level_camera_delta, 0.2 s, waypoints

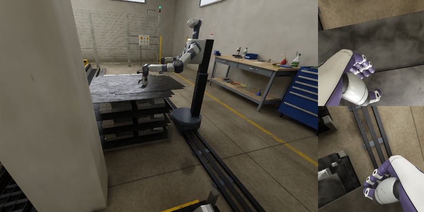R 37 561 2290, -44 76 -48, 49 65 57, 1, tips 15 38 125, 21 51 126, 4 56 125, -12 51 122, -28 64 109. L -194 495 1426, -58 59 56, -42 -81 42, 38, tips 15 -21 125, 21 -74 125, 4 -74 126, -12 -74 122, -28 -76 109. Base. Camera 1315, 2 47 88, 100 -4 0

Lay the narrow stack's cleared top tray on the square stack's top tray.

R526502503499520501499t500505500i500499500m500495500r500500500l500495500 L506490507500503499500t500500500i500500500m500500500r500499500l500500500
